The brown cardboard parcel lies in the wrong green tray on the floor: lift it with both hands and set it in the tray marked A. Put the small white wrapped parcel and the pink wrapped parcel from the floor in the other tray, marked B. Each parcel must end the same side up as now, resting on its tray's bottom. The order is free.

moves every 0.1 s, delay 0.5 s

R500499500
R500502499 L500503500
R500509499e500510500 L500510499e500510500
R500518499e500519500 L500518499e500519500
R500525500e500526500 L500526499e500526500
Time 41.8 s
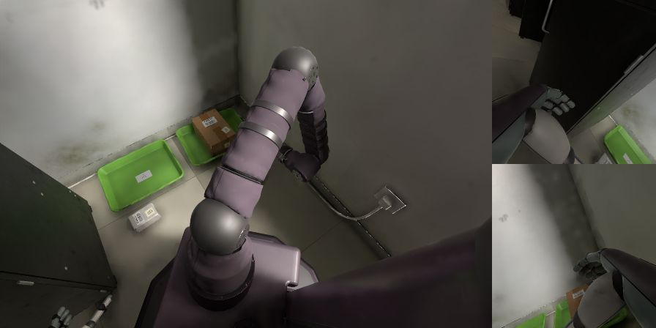C558 R500675383411542520508472596114t515476637i521609641m504609641r487610636l472611618e526578357 L392679250486546588596484523114t515524637i521391641m504391641r487390636l472389618e387575189

R500527500e500528500 L500527500e500528500
R500525500e500526500 L500525500e501526499
R500517500e499519499 L500518500e501518499
hold
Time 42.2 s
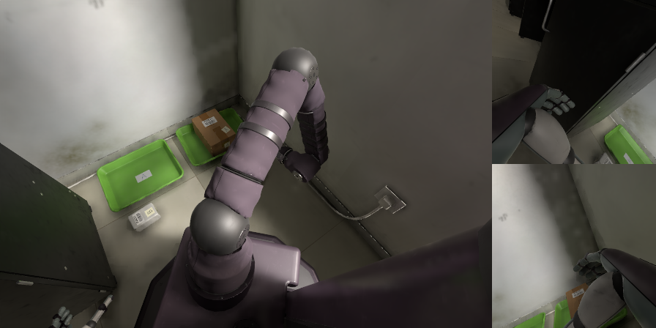C558 R500677383411542520508472596114t515476637i521609641m504609641r487610636l472611618e526578357 L392681250486546588596484523114t515524637i521391641m504391641r487390636l472389618e387575190

hold
R500500499
hold
hold
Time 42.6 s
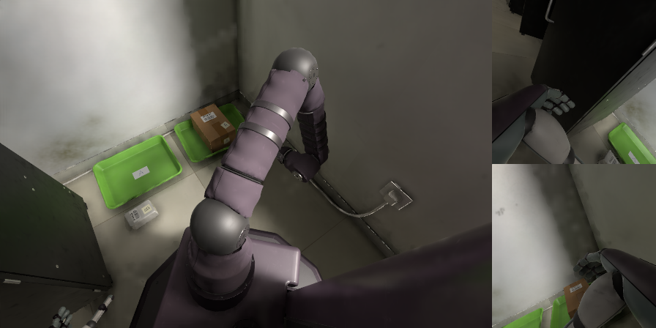C559 R501677388411542519508472596114t515476637i521609641m504609641r487610636l472611618e528578362 L395681254486546588596484524114t515524637i521391641m504391641r487390636l472389618e389575194

hold
R500503504501498497500 L503499506498503502500e499500494
R500507508502495493500 L506499513495506503500e499503483
R499512514504492489500 L509499523491511505500e498509466
R498515517504489486500 L512498529488513507500e497517457
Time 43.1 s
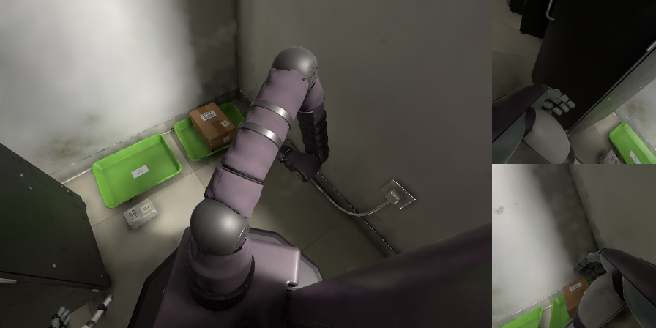C559 R502681383411542520508472596114t515476637i521609641m504609641r487610636l472611618e528583357 L394685250486546588596484523114t515524637i521391641m504391641r487390636l472389618e389580189

R498517520505488484500 L512498535487516508500e498511476
R498519521505487482500 L512499539486517509500e500499507
R498519521505487482500 L509501545486517509500e502487535
R498519521505487482500 L507503547487517508500e507480551
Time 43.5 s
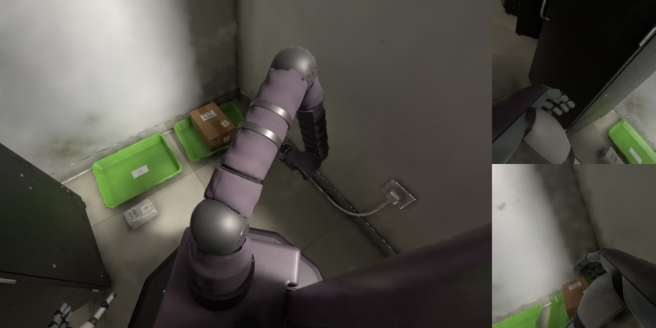C559 R502682385413545517504471596114t515476637i521609641m504609641r487610636l472611618e527583358 L396685253489549587597487520114t515524637i521391641m504391640r487390636l472389618e389580188

R498514516504490486500 L504504540490513506500e509480550
R499510511503493490500 L502504529493509504500e512479548
R500506507502496493500 L501505520495506503500e522473559
R499505506502497495500 L500504517496505502500e536464575
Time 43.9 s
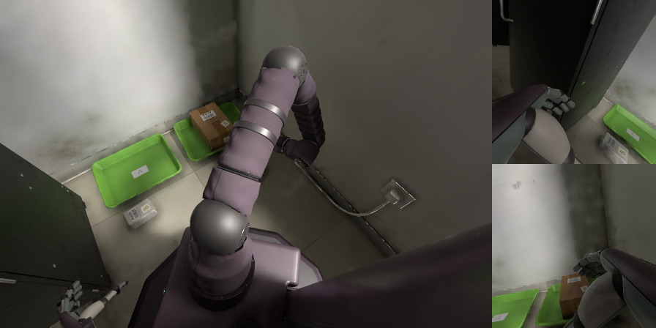C559 R501690391421560508484467593114t515476637i521609641m504609641r487610636l472611618e523584360 L400685264499561579600498503114t515524637i521391641m504391640r487390636l472389618e388584180

R499505505502497495500 L499503517496505502500e552462588
R499504505502497495500 L498501518496504503500e559467585
R499504505502496495500 L497500518496504503500e558477573
R499507508502495493500 L496503526494506504500e560486566
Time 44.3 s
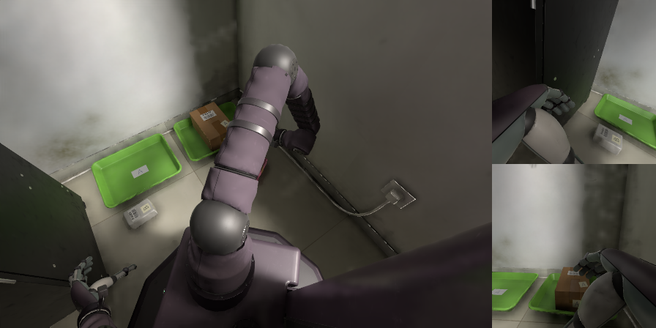C559 R501695396430572502468466589114t515476637i521609641m504609641r487610636l472611618e518585362 L402688277506570571599504488114t515524637i521391641m504391640r487390636l472389618e390577196

R498512513503491489500 L495508542491511506500e555494557
R499518517504489485500 L494514555488515508500e544503547
R500521517505487483500 L491519560487517508500
R503524515505486483500 L488524558486517508500
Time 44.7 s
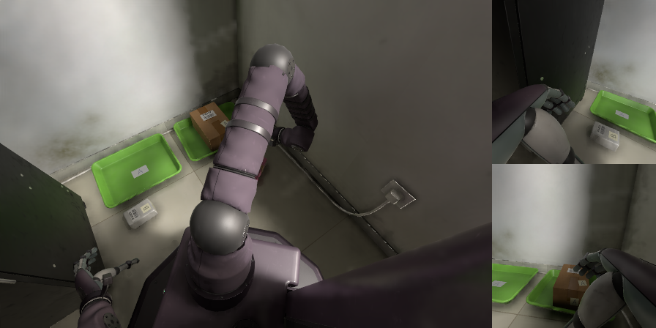C559 R501697398435576501463467587114t515476637i521609641m504609641r487610636l472611618e517585363 L402689282508573568598506482114t515524637i521391641m504391640r487390636l472389618e405566222

R505526512505485483500 L485529554486517508500
R508529509505485483500 L482534550486518509500
R511530506506485483500 L479539545487518509500
R514532503506485484500 L475544541487518509500e484547516
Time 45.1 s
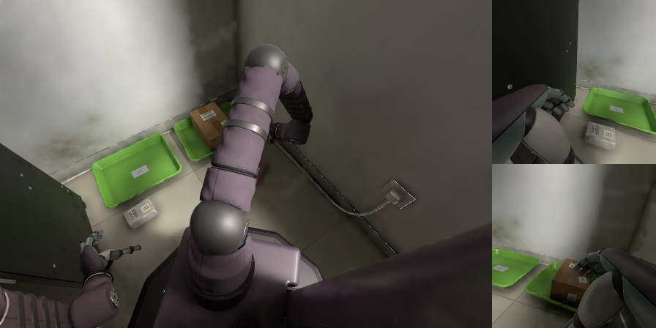C559 R501703402445584498450470581114t515476637i521609641m504609641r487610636l472611618e513586364 L400693296511580558594510468114t515524637i521391641m504391640r487390636l472389618e423563242

R517534501506485484500 L473548537487517508500e477554511
R520535498505485485500 L473549535487516508500e472558504
R520534495504485486500 L475547531488515507500e469560497
R519529494503488488500 L478539526491513507500e468557490
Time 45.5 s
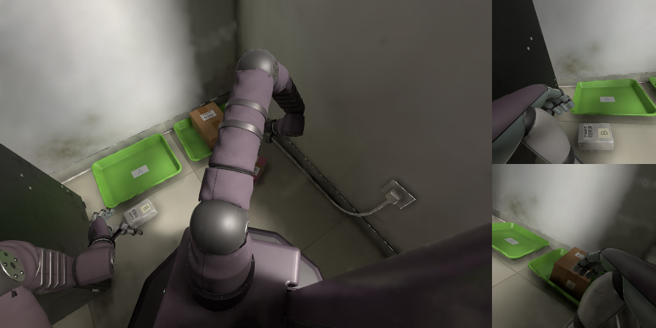C559 R504713406464593495431477569114t515476637i521609641m504609641r487610636l472611618e509591367 L395704314514590542584511447114t515524637i521391641m504391640r487390636l472389618e426571252

R515522495503490491500 L482528519493510506500e472546486
R511514496502494494500 L487517512496506504500e480533488
L493508507e491518494
L496502503500501501500
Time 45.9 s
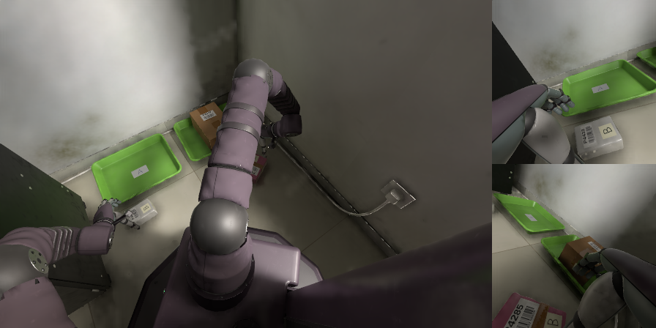C559 R511725406482598496417487554114t515476637i521609641m504609641r487610636l472611618e506598369 L387721326513596524570508429114t515524637i521391641m504391640r487390636l472389618e419589256

hold
hold
hold
hold
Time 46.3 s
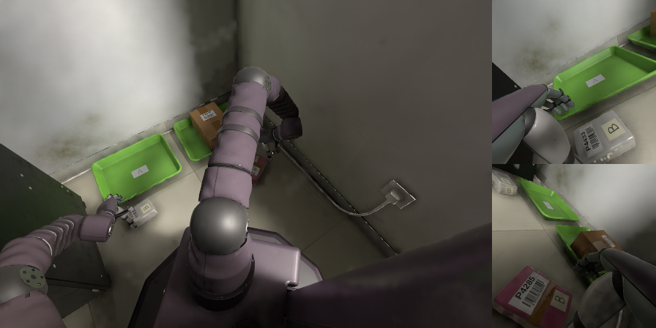C559 R517733404493600497410494544114t515476637i521609641m504609641r487610636l472611618e506604370 L381731332509599514561506421114t515524637i521391641m504391640r487390636l472389618e409606251

hold
hold
R500498500 L501498499
hold
hold
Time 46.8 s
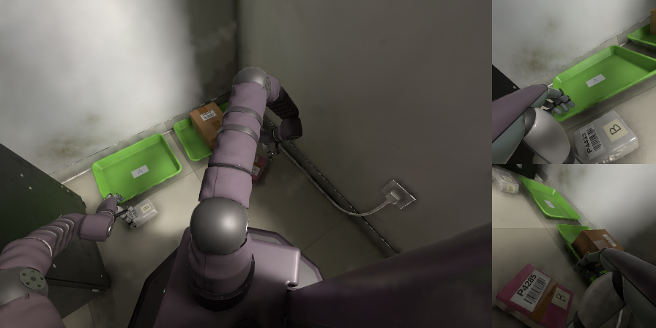C559 R517733404493600498410495544114t515476637i521609641m504609641r487610636l472611618e506605370 L380732332509599514561506421114t515524637i521391641m504391640r487390636l472389618e408608251

L500499500
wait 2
R497510494 L504510503
R494522489 L507522507
R490534483 L511534511
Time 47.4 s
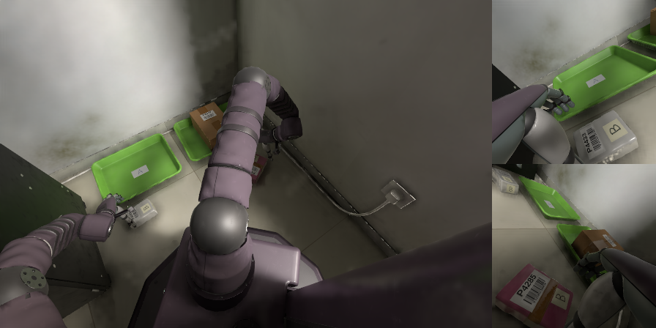C559 R517733404493600498410495544114t515476637i521609641m504609641r487610636l472611618e506605370 L380732332509599514561506421114t515524637i521391641m504391640r487390636l472389618e408607251

R489538481500501500500 L512538513
R490535482 L512535513
R493528486 L509528510
R496517492 L505517506
R498509496 L502509503
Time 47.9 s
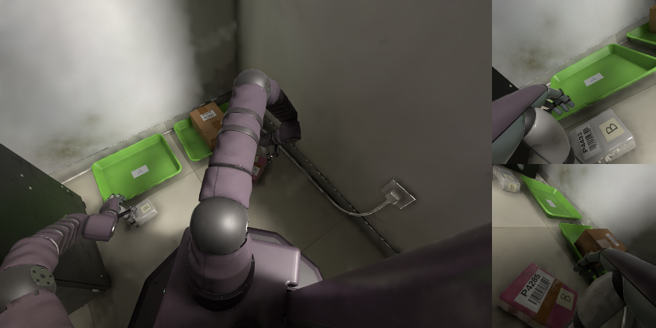C559 R516737402493600497410495544114t515476637i521609641m504609641r487610636l472611618e506607370 L382736334509599514561506421114t515524637i521391641m504391640r487390636l472389618e409610252

L500504501
R500501500
hold
hold
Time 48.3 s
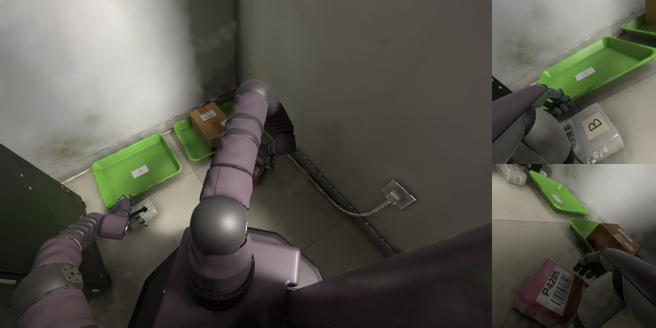C559 R513749396493600497411495545114t515476637i521609641m504609641r487610636l472611618e507615371 L386748337509599514561506421114t515524637i521391641m504391640r487390636l472389618e412623255

hold
Rt500510502i500488500m500488500r500488500l501491503 L501499500t500490502i500512500m500512500r500512500l501509503
Rt500511502l501490503 Lt500489502l501510503
Rt500513501i500489500m500488500r500488500l500488501 Lt500487501i500511500m500512500r500512500l500512501
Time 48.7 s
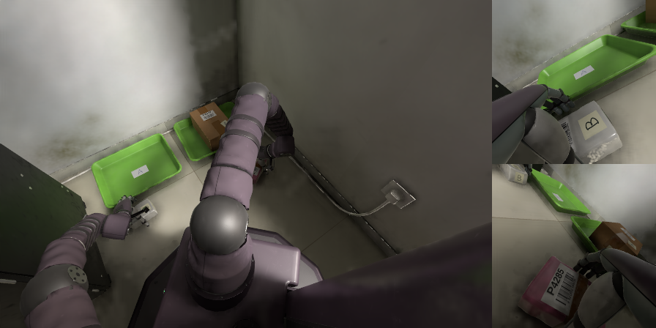C559 R512751396493600498411495545114t515476637i521609641m504609641r487610636l472611618e507617370 L386750338509599514561506421114t515524637i521391641m504391640r487390636l472389618e413627255

Rt500513500i500488500m500488500r500488500l500489499 L500499500500499500500t500487500i500512500m500512500r500512500l500511499
Rt500512500i500488500m500488500r500488500l500490499 Lt500487500i500512500m500512500r500512500l500510499
Rt500501500i500501500m500500499r500499500l500497500 Lt500488500i500512500m500512500r500512500l500511500
Rt498516501i500494500m500498499r500499500 Lt500488500i500512500m500512500r500512500l500513500
Rt498533500i499485499m500493499r500497500 Lt500493501i500503500m500501500r500501500l500504500
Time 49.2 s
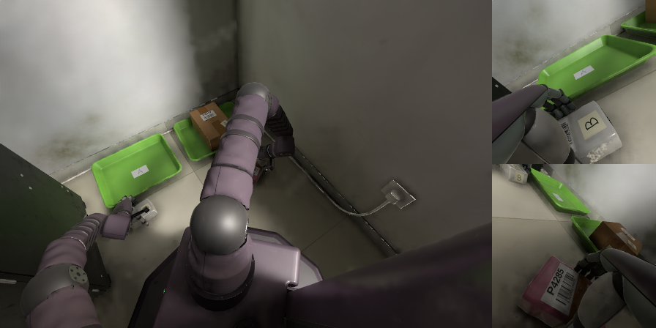C559 R512751396493600497411495545100t515484639i521599641m504600641r488600636l473603621e507617370 L386750338509599514561506421100t515516639i521401641m504401640r488400636l473397621e413627255

Rt500545497i499477498m500488499r501495500l500498500 Lt500476500i500509499m500503499r500502499
Rr501494500 Lt500459495i499516497m500506498r500504499l500498500
Ri500476498m501486499l500497501 Lt500456493i499521496m500510497l500502500
Rl500496501 Li499524495m500513497
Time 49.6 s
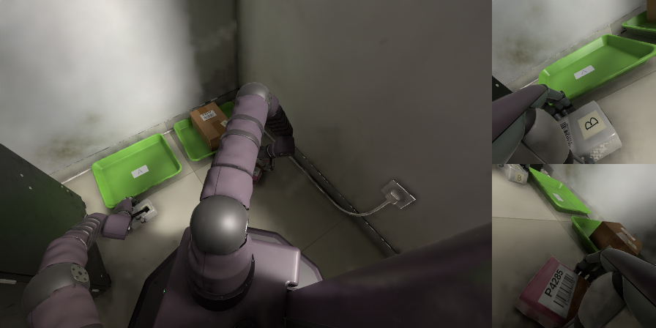C559 R512751396493600497411495545086t517491640i521593641m504592641r487591636l473592620e507617370 L386750338509599514561506421072t515501640i521414641m504414641r488414636l473412620e413626255

Rt499543496l500497501 Lr501506499
Rt499544496l500498500 Ll500503500
Lt499458493
hold
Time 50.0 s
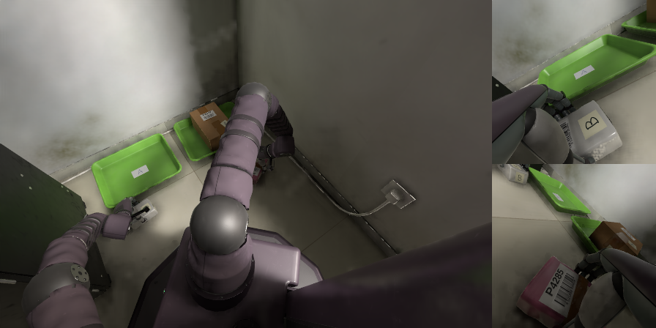C559 R512751396493600497411495545084t516494640i521593641m504593640r487593636l472593620e507617370 L386750338509599514561506421069t516499640i521415641m504415641r487416636l473415620e413626255

R500498500 L500497500
R500488499 L500487500
R500475499 L500475500
R500461500t498543496l501497501 L499460501
R500454500e491462499 L500454499t498457493m501512498l500503500
R500458500 L500458500
R500467500 L501467499
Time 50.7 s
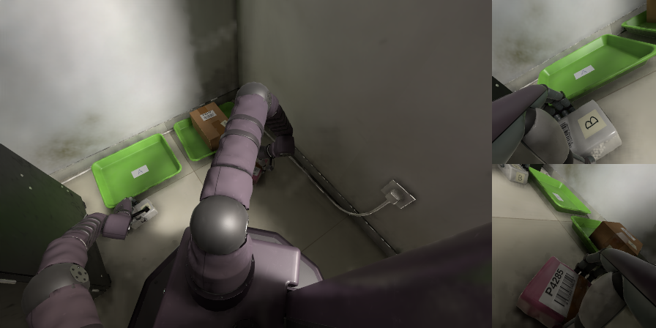C559 R512751396494600497411496545084t516494640i521593641m504593641r488593636l472593620e507617371 L386750338509599514561506421069t517499640i520415641m503416640r487416636l472416620e413626255

R500480500 L501481499
L501490499
hold
hold
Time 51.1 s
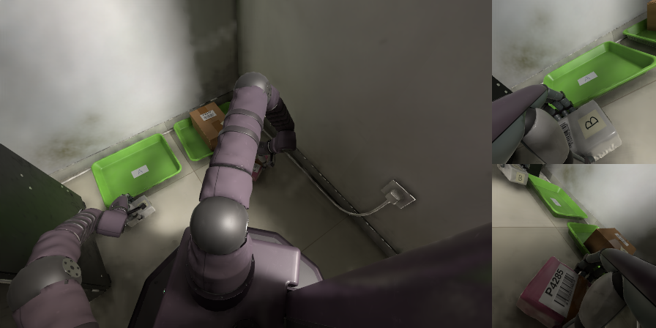C559 R512740396493600498411495545084t516494640i521593641m504593641r488593636l473593621e506607370 L385739338509599514561506421069t516499640i520415641m503416640r487416636l472416620e414615257

Lt498457492i500523496l501503500
hold
R504498498500503500500 L503498501500501500500
R510497494500507500500t497543496l500498500 L509496503
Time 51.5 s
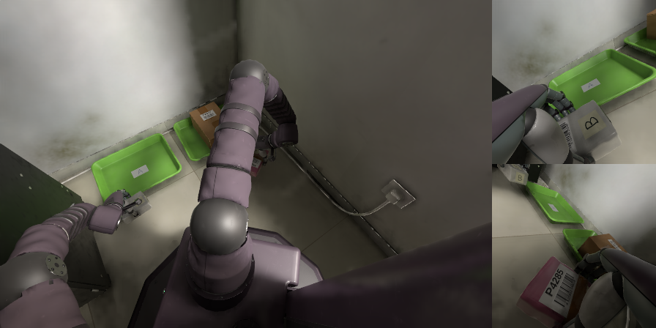C559 R512732396493600498411495545084t516494640i521593641m504593641r488593636l473593621e504599370 L386731338509599514561506421069t516499640i520416640m504416640r487416636l472416620e414607257

R519496489500512500500 L514494505500502500500e507494505
R526495484501517500500 L518492507500502500500e511492508
R531495481501521500500 L522491508500503500500e513491509
R533495479500523500500 L526490509500503500500e518489512
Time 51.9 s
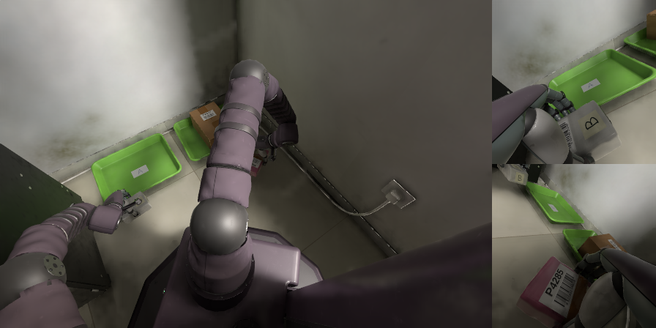C559 R512732396493600497411495545084t516494640i521593641m504593641r488593636l473593621e504599370 L386730338509599514561506421069t515499640i521416641m504415640r487416636l473416620e414607256

R532495479500524500500 L530490510500504500500e520488512
R531495478500524500500 L531489511500504500500e521488512
R529496478500524500500 L533490510500504500500e523489513
R526497478500524500500 L534491508500505500500e523488511
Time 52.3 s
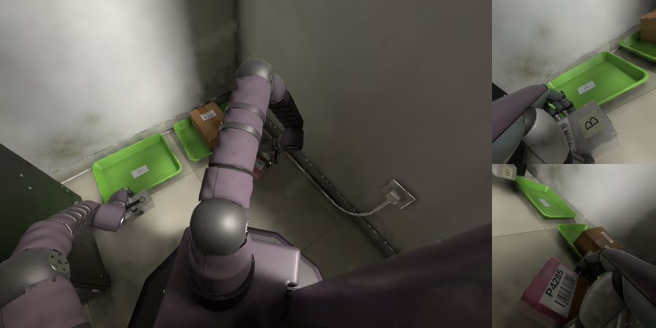C559 R519731392493600499418495558084t515494640i521593641m504593641r488593636l473593620e508598369 L390729340509599514560506420069t515499640i521415641m504415640r487416636l473416620e416605258

R524497479500524500500 L534494505500506500500t497458492e522490510
R521498479500524500500 L533497502501506500500e520492509
R519498479501524500500 L532501496500507500500
R517499479501524500500 L529507489500507500500
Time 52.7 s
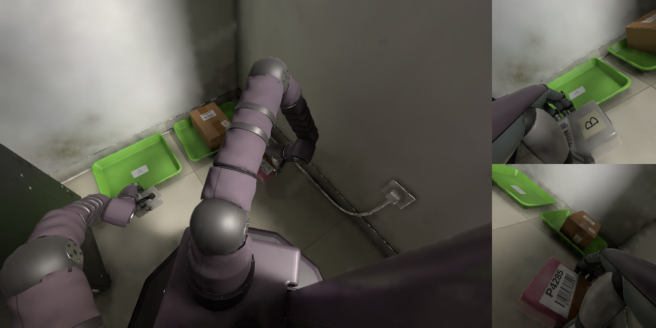C559 R530730385493600501438495578084t515494640i521593641m504593641r488593636l473593620e516595366 L400726343510599513556505417069t515499640i521415641m504415640r487416636l473416620e423601262

R514499479500524500500 L525513485500507500500
R512500479500524500500 L522518485500507500500
R510501479500524500500 L517522487500506500500
R508501479500524500500t500543496l500496501 L513526489500505500500
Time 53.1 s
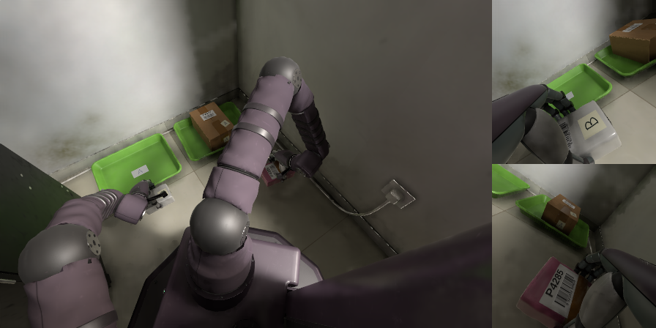C559 R538729378494600502463495593084t514494640i521593641m504593641r488593636l473593620e522593363 L412725345511599513550506414069t515499640i521415641m504415640r487415636l473416620e431597266

R507502479500524500500 L509527491e505522506
R506501479500524500500e497506503 L506526494500502500500
R506502479500524500500 L503523497
R506502479500524500500 L501521498
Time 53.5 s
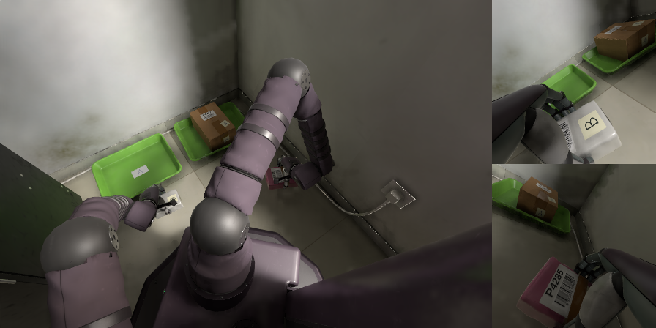C559 R543729371494600504491495599084t514494640i521593641m504593641r488593636l473593620e526592361 L420729341512599512543506410069t514499640i521416641m504415640r487415636l473416620e437597269

R506511481500522499500 L500518499
R504524485500517499500 L500515500t499458492l499504501
R502536491500510500500 L500513500
R502539495500505500500e507541503 L500511500
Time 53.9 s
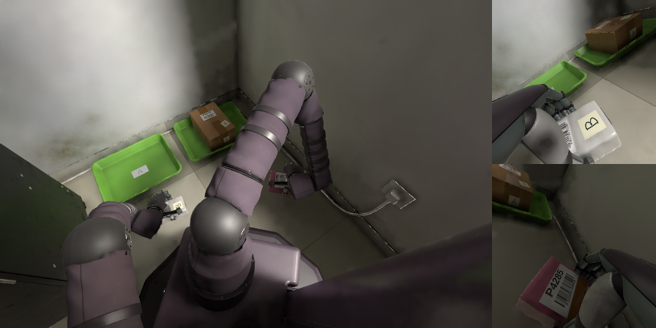C559 R545730364496600506520495598084t515494640i521593641m504593641r488593636l473593621e529593360 L424739338512599511539505408069t514499640i521416641m504415640r487415636l473416620e440604271

R500535499e506537501 L500509500
R500528500e504529500 L500505500l501503500
R500520500e503523500 L500503500
R500511500 L500501500
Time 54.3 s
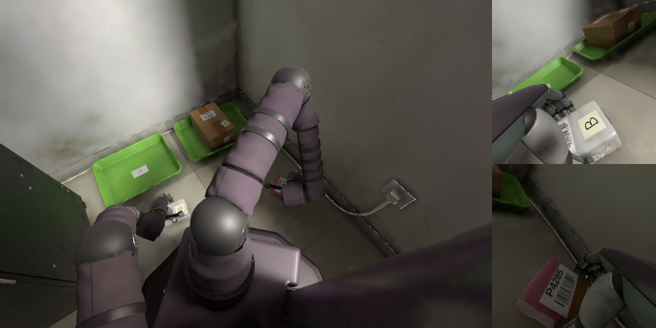C559 R547736358498600506543495590084t515494640i521593641m504593641r488593636l473593621e528598361 L424745338512599511539506408068t515499640i521415641m504415641r487415636l472416621e440610272

R500505500t499522501i500488500m500493500r500497500l500499500 Lt499478499i500512499m500506499r500503500l500502500
Rt501500500i500500501m500499500r500500501l500499500 Lt500501500i500501500m500501500r500501500l499500500
Rt500498500i500502500m500502500r500502500l500502500 Lt500502500i500498500m500498500r500498500l500498500
Rt500497501i500504500m500504500r500504500l500505500 L500499500t500503500i500496500m500496500r500495500l500496500
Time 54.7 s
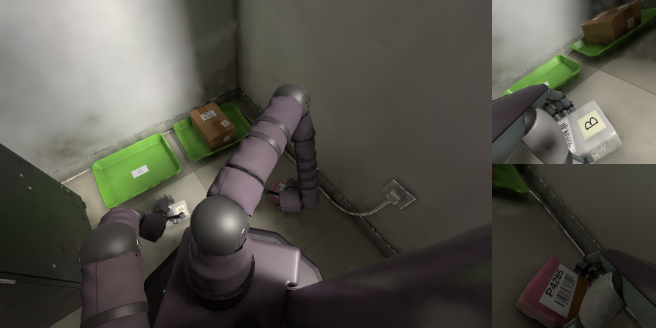C559 R547748357498600507545495589084t515494640i521593641m504593641r488593636l473593621e530610362 L424748337512599511539505408068t515499640i521415641m504415641r487415636l472415621e440614272

Rt499491500i500511500m500512500r500511499l500512500 Lt500510499i500489500m500489500r500489500l500493500
Rt500486498i500513500m500513500r500513500l500512499 Lt500517499i500484500m500485500r500485500l500484500
Rt500491497l500506499 Lt500512500i500490500m500490500r500490500
Ri500503499r500504500 Lt501503500i500497500
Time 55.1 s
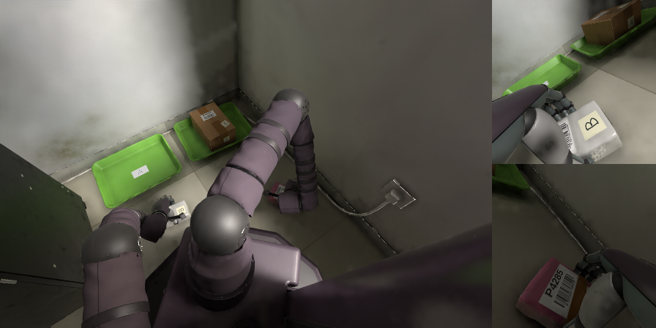C558 R545748360498600507544495589087t516491640i521594641m504593641r488593637l473593621e528611365 L422746339512599511540506408072t515502640i521415641m504415641r487415636l472415621e438612274

Rt500499500l500501500
Rt500499500l500501500
Rl500502499
hold
